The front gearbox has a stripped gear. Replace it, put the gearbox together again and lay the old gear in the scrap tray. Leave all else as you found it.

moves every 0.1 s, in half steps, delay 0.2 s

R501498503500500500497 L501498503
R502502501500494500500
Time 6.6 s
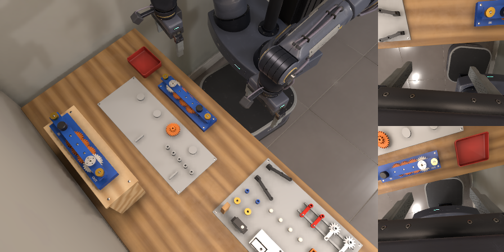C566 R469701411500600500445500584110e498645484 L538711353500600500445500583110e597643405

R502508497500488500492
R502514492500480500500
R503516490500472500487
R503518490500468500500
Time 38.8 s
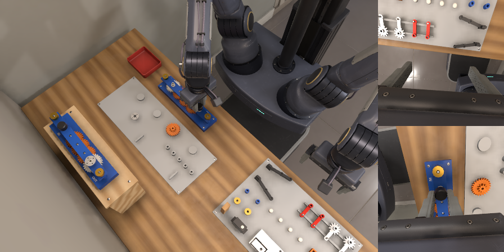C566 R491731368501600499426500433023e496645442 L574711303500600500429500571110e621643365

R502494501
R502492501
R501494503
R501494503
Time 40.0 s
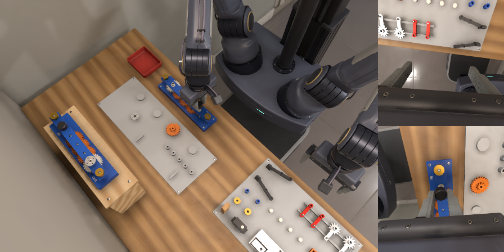C566 R492728368501600499426500433023e496644443 L574711303500600500429500571110e621643365

hold
hold
hold
R482502492
R460506482
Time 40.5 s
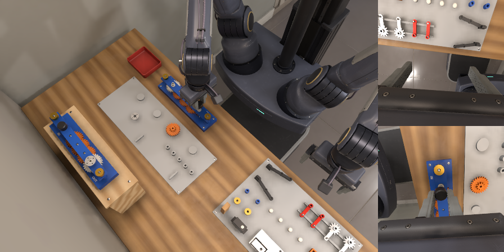C566 R492728368501600499426500433023e496644443 L574711303500600500429500571110e621643365

R438510471
R428510465
R421510461
R421510461
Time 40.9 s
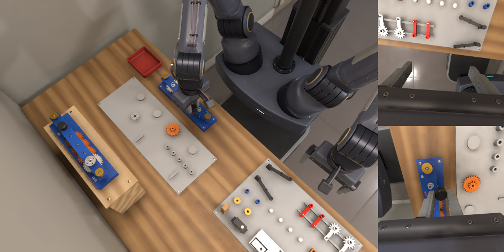C566 R482729363501600500426500433023e492647436 L574711303500600500429500571110e621643365

R421512461
R422512460
R423516461
R429522466
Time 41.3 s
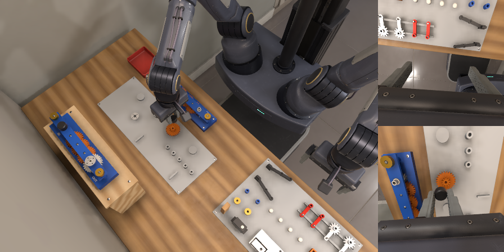C566 R466732355501600500426501433023e485653426 L574711303500600500429500571110e621643365

R450540478
R473558487
R491556495
R498542499
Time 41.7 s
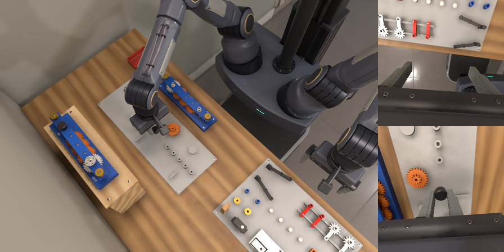C566 R453740348501600500426500433023e480660419 L574711303500600500429500571110e621643365

R499524502
R501516503
R501508503
R502504501
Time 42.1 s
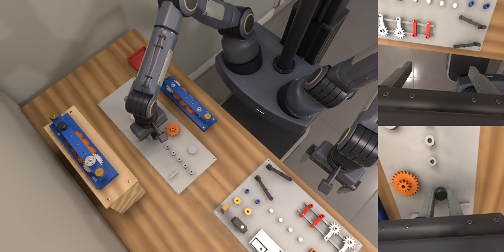C566 R452747348500600499426500433023e478662417 L574711303500600500429500571110e621643365

hold
R501502503
hold
hold
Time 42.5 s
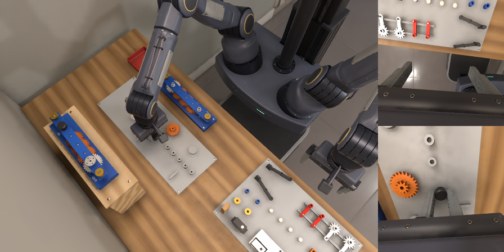C566 R452747348500600499426500433023e478662417 L574711303500600500429500571110e621643365

R501498503
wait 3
R500498500500500500515
R500498500500500500511
hold
hold
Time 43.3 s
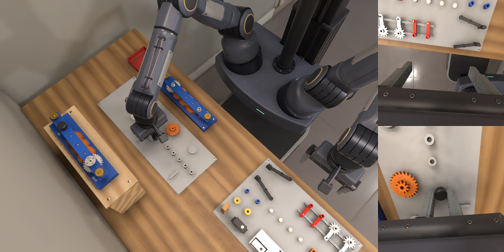C566 R452747348501600499426500433026e478662417 L574711303500600500429500571110e621643365

hold
hold
R501500503
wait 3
R502478504
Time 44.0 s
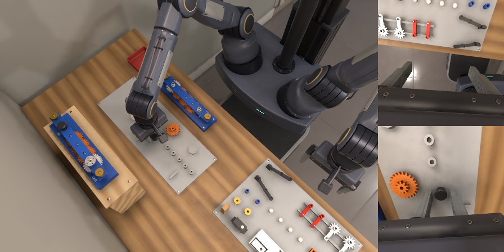C566 R452748348501600499426500433034e478662417 L574711303500600500429500571110e621643365

R507460504
R523448509
R540452514
R561458519
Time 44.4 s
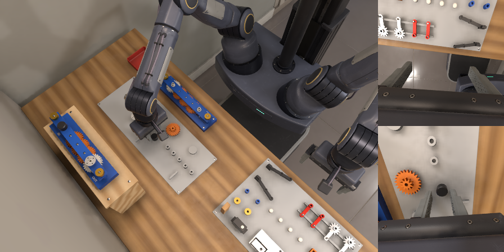C566 R454741349501600499426500433034e480659419 L574711303500600500429500571110e621643365

R572468523
R580470525
R582470526
R582472526
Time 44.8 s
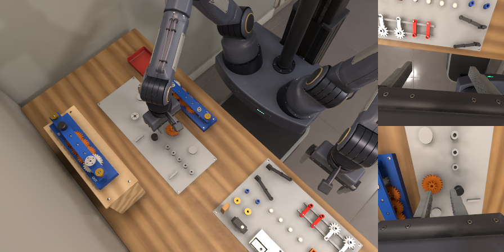C566 R468734353500600499426500433034e486653426 L574711303500600500429500571110e621643365

R578476524
R582482522
R580490521501500498503
R575508518
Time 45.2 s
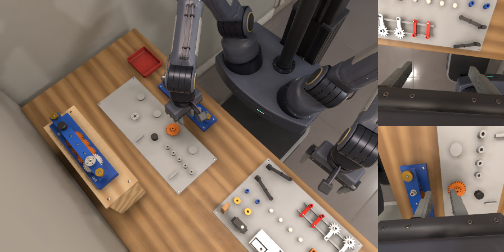C566 R485729357500600499426500433034e493647432 L574711303500600500429500571110e621643365

R567522516
R542528511500500500495
R519528507
R502524504
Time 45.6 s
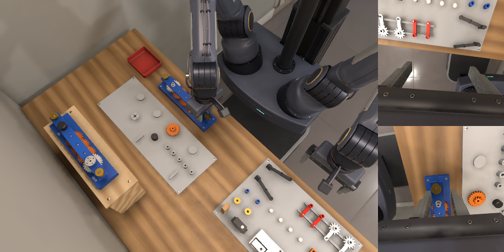C566 R498733360500600499426500433037e496646434 L574711303500600500429500571110e621643365

R501516503500500500505
R501508503
R502504501
hold
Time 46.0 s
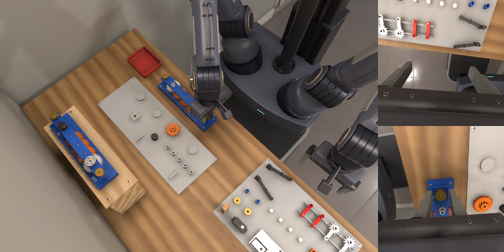C566 R499736360500600500426500433032e496646432 L574711303500600500429500571110e621643365

R499500502
hold
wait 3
R501498503498510499503
R501498503498518499495
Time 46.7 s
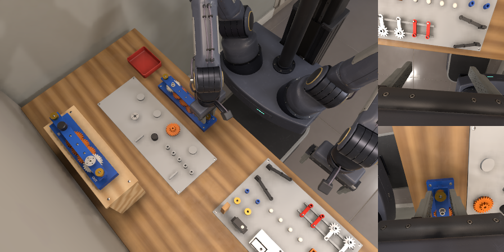C566 R498737360500600500426500433032e496646432 L574711303500600500429500571110e621643365

R502498504500528500500
R503500502500532500500
R502500501500526500495
R499500502500518500497
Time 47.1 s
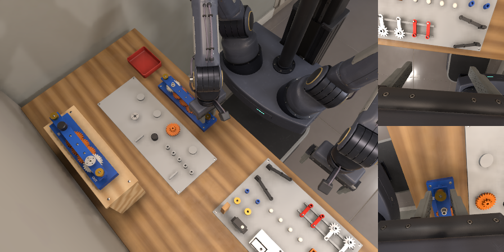C566 R499737361501600499417500445028e497646432 L574711303500600500429500571110e621643365

R501498503
hold
R501498503500500500500
hold
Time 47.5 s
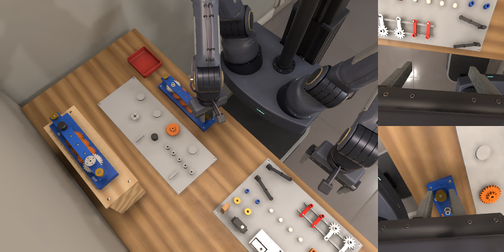C566 R499737361501600499411500454029e497646432 L574711303500600500429500571110e621643365

hold
hold
R502500501500500500493
hold
R502500501500500500493
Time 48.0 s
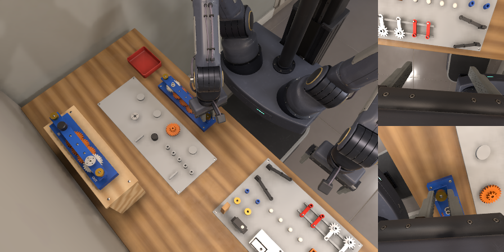C566 R499737361500600499411500454021e497646432 L574711303500600500429500571110e621643365

hold
R502500501500500500493
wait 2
R502498501498498499500
R502498501498496499500
R501498503500492500500
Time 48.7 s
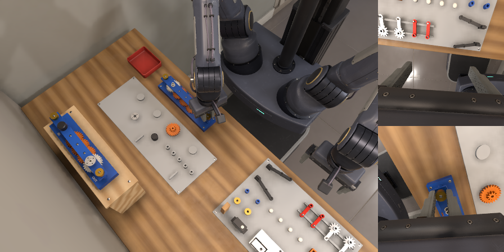C566 R499737361500600500411500455020e497646432 L574711303500600500429500571110e621643365

R501498503500490500500
hold
R502498501500496500500
hold
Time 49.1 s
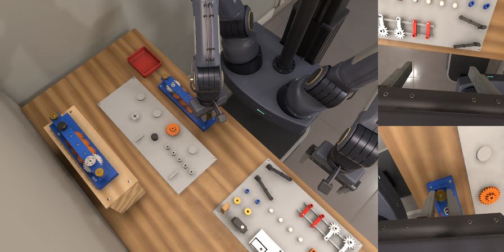C566 R499737361500600499413500450020e497646432 L574711303500600500429500571110e621643365

hold
hold
hold
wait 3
R502498501498500499507
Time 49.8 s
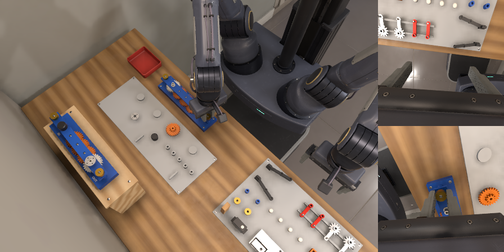C566 R499737361500600499414500450020e497646432 L574711303500600500429500571110e621643365

hold
hold
R501498503500498500500
hold
hold
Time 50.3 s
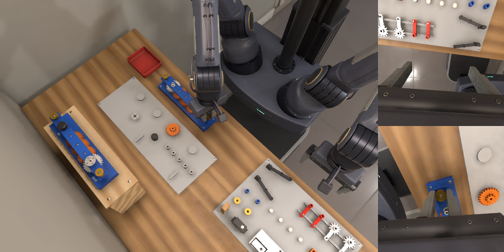C566 R499737361501600499414500449020e497646432 L574711303500600500429500571110e621643365

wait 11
R501498503500494500500
R501498503500482500500
R501498503500472500500
R501498503500466500500
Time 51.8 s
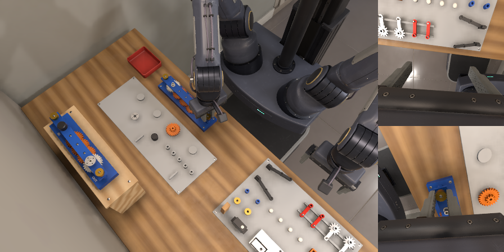C566 R499737361501600499415500447020e496646432 L574711303500600500429500571110e621643365

R501498503500466500500
R501498503500468500500
R501498503500468500500
R501498503500468500500
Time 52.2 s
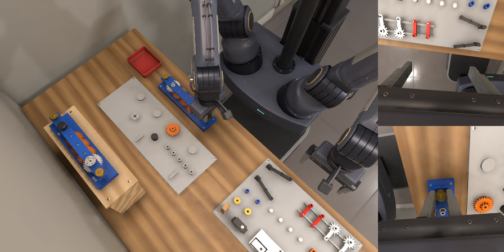C566 R499737361501600499430500429020e495646433 L574711303500600500429500571110e621643365

R501498503500466500500
R501498503500466500500
R501498503500468500500
R501498503500468500500
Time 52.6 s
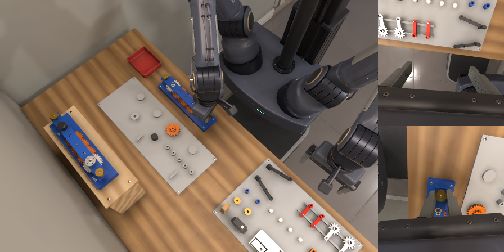C566 R499737361501600500449500414020e494647433 L574711303500600500429500571110e621643365

R501498503500468500500
R501498503500468500500
R501498503500468500500
R501498503500468500500
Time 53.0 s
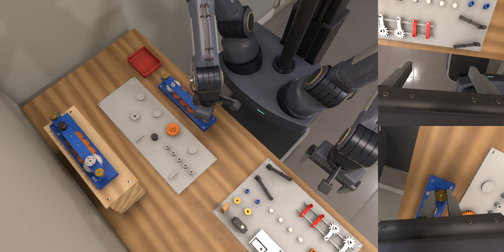C566 R499737361501600500469500405020e492648433 L574711303500600500429500571110e621643365

R501498503500468500500
R501498503500468500500
R501498503500474500500
hold
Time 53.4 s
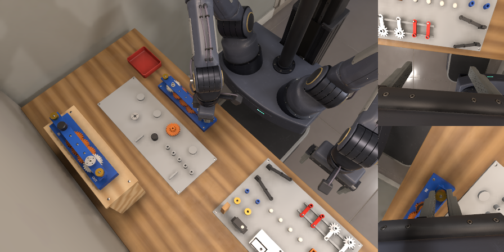C566 R499737361501600500495500400020e491648433 L574711303500600500429500571110e621643365

hold
hold
R501498503500482500500
R501498503497452501500
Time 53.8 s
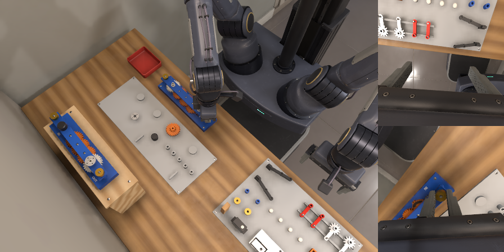C566 R499737361501600500501500400020e490648433 L574711303500600500429500571110e621643365

R500498500497428501500
R500498500500420500500
R500498500500420500500
R500498500500420500500
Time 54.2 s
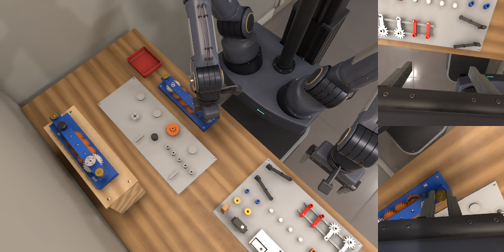C566 R499737361501600500537499407020e488650433 L574711303500600500429500571110e621643365

R501498503498420499500
R501498503497420501500
R501498503499418502500
R501498503500420500500
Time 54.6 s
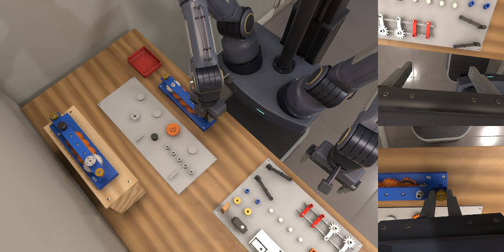C566 R499737361501600500582499442020e484652433 L574711303500600500429500571110e621643365

R501498503500420500500
R501500503500420500500
R501500503500436500500
R501498503500468500500
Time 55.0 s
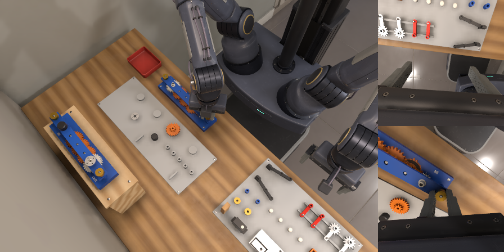C566 R499737361500600500600500497020e480654433 L574711303500600500429500571110e621643365

hold
hold
R501498503500500500500
hold
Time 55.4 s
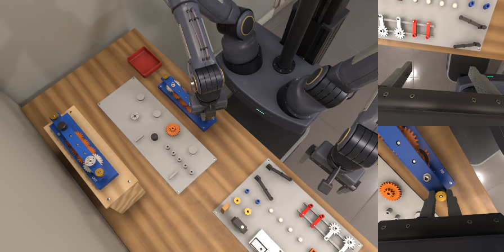C566 R499737361500600500598500518020e477657433 L574711303500600500429500571110e621643365

R501496503e493506500
hold
hold
R501498503
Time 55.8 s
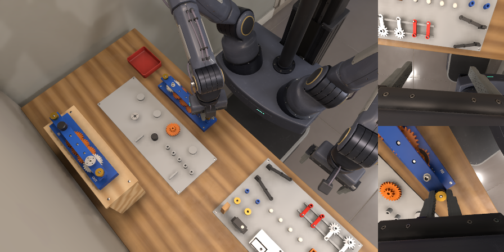C566 R499737361500600500598500518020e476658433 L574711303500600500429500571110e621643365

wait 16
R501498503500500500514
R501498503500500500513
hold
hold
hold
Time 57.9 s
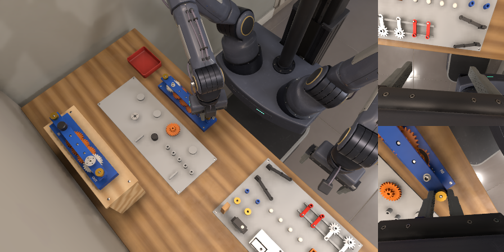C566 R499737361500600500598500518033e476658433 L574711303500600500429500571110e621643365

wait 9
R499500502500510500500
R499500502500534500500
R502498501500554500500
R503498502500562500500
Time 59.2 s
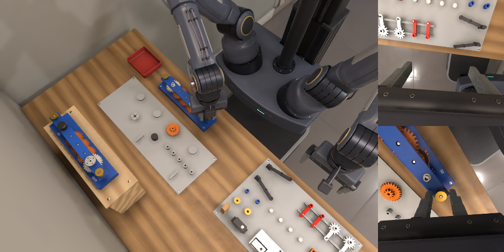C566 R498737361500600500599500513033e476657433 L574711303500600500429500571110e621643365

R502498501500564500500
R501498503500564500500
R499498502500564500500
R501500503500564500500
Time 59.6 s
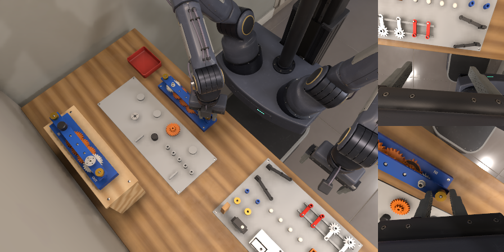C566 R499737361501600500595499469033e479655433 L574711303500600500429500571110e621643365

R499500502500566500500
R501498503500564500500
R501498503500564500500
R502498501500562500500
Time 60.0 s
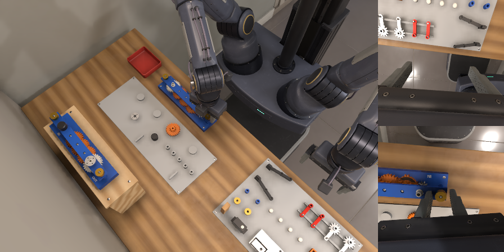C566 R499737361501600500570500429033e483653433 L574711303500600500429500571110e621643365

R502498501500564500500
R501498503500564500500
R500500504500564500500
R499500502500564500500
